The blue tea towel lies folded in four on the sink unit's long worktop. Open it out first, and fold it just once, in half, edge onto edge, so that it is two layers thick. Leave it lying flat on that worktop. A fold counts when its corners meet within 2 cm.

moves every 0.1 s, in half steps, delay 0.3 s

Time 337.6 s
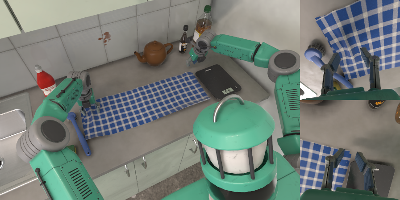C553 R556702471486594531591500541030e622637393 L428711395500600500596500528052e428626315

L499508497500500500505
L499502497
L499502497500500500510
L496502495
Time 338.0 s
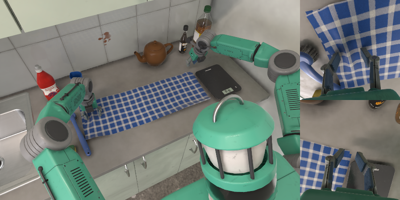C553 R556702471486594531591500541030e622637393 L428718395500600500595500532052e429629316

L494502494500500500508
L492502493
L494502494
L492502493
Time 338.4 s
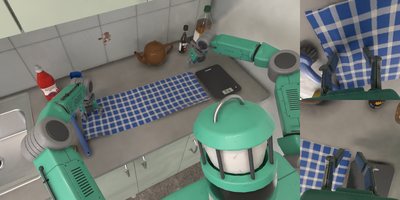C553 R556702471486594531591500541030e622637393 L428718395500600500595500533062e429629316

hold
L493500496
L495496497
L497488496
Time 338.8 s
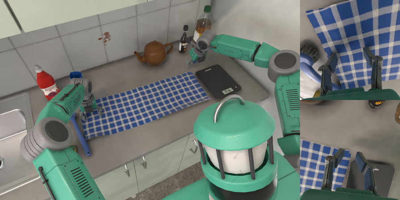C553 R556702471486594531591500541030e622637393 L427718395500600500595500533065e428629316

L501472494
L502450492
L504428489
L504410484
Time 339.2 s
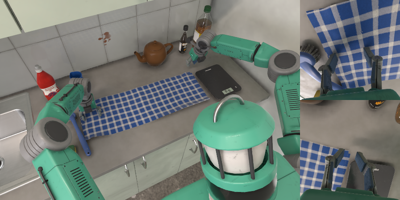C553 R556702471486594531591500541030e622637393 L426717395500600500595500533065e428629316

L504420484e498470483
L503456490
hold
L498500499
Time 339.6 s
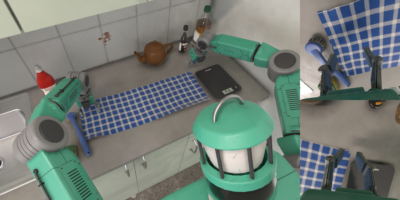C553 R556702471486594531591500541030e622637393 L427704393500600500595500533065e429621312

L499498497
hold
R499494493500500500503 L501494494
R496486479 L505488487503500499500
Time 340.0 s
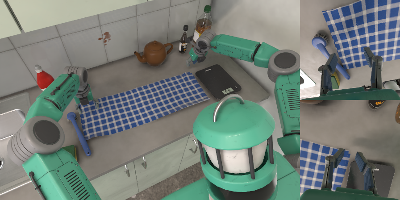C553 R556702471486594531591500541030e622637393 L428699392500600500595500533065e428619310

R495474460498500499507 L511478476
R491456433497498498500 L519462462503498502500
R491446415497498498506 L524452454505498503497
R487444408497498498500 L527448448507498504500
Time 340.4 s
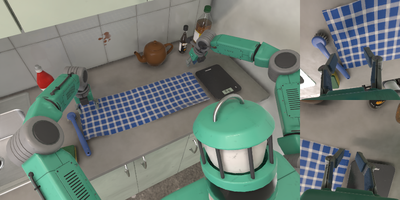C553 R555702470486594531591500541030e623636393 L428699392500600500595500533065e428618309

R486444405495498497505 L527450448505498503500
R485444407495498497500 L526450450506498501500
R485444407495500497505 L526450450506500501500e497466452
R485444407492500498500e506460478 L526448450505500503500e497468452
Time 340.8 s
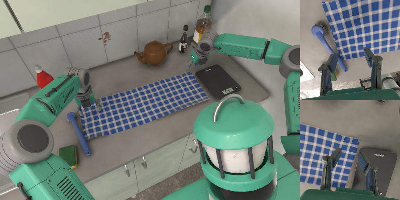C553 R554692455487595530591500542043e630627389 L433690383498600504594501534063e427607300

R485444407492498498505 L526450450503498502500
R485444407 L526448450503498502500
R488446411495498497500 L525452452503498502500
R489454425 L522458460503498502500
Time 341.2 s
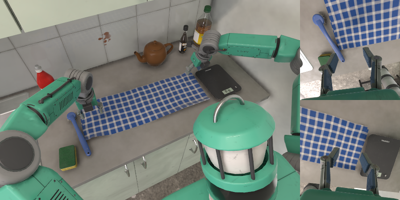C553 R551682436488596526591500542053e634619384 L438680373496600509594501534062e427598289

R492466445495500497500 L517470470
R496482470 L509484484502500501500
R497492489497500501503
hold
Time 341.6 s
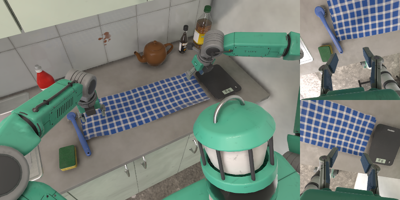C553 R549671418489596524590499544058e635611379 L443671364494599512593501536062e429591278

hold
hold
hold
hold
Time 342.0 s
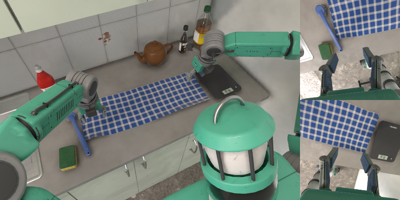C553 R548669415489597522590500543058e635610378 L444669362493599513593502536062e429590276

hold
hold
hold
R503498499 L498498499
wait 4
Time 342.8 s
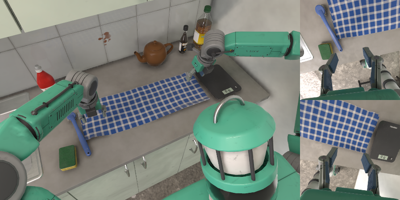C553 R548669415489597522590500544061e635610379 L444669363493599513593502536062e429590276

hold
hold
hold
hold
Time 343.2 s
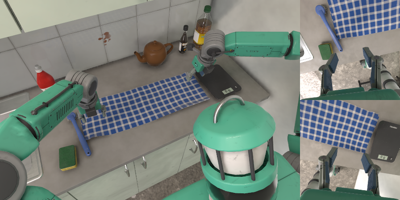C553 R548669415489597522590500543061e635610379 L444669363493599513593502536062e429590276

hold
hold
hold
hold
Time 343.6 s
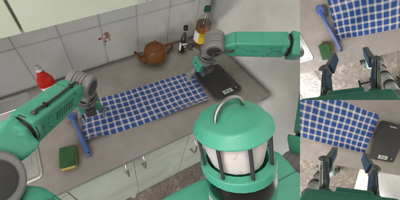C553 R548669415489597522590500543061e635610379 L444669363493599513593502536062e429590276

done
